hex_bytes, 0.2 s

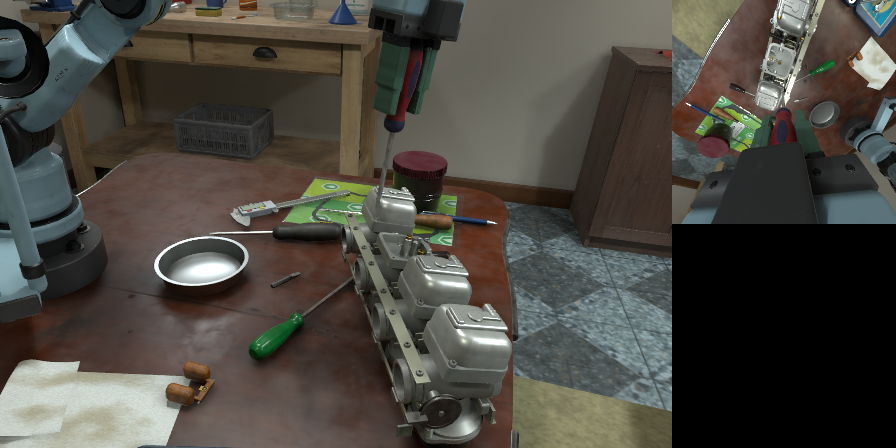R 76 154 581, -14 99 -5, -76 -14 -64, 32. Camera 424, 1 48 88, 100 -3 0

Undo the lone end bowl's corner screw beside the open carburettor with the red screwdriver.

7F87F88028237F0D84C41
